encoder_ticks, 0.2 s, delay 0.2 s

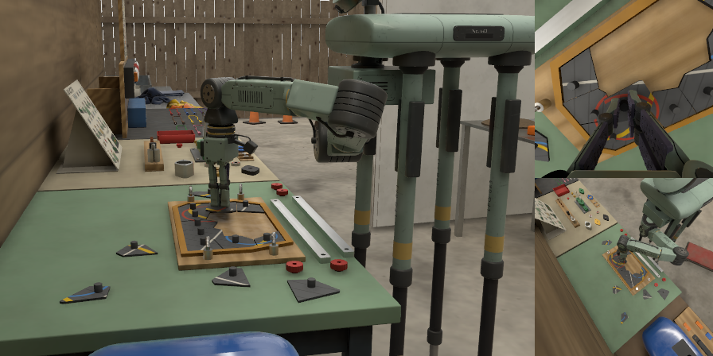R joints -84 107 72 138 -115 -89 -27, 520 49 56, 0 0 -100, 51 86 0, 12. Torso joints 618. Base. Camera 691 1445 428, -19 -96 -22, -98 20 0
1097,3265,2862,3620,740,1035,1746,12,618,0,0,2048

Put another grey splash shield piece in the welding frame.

1092,3253,2885,3633,766,1045,1746,1,618,0,0,2048
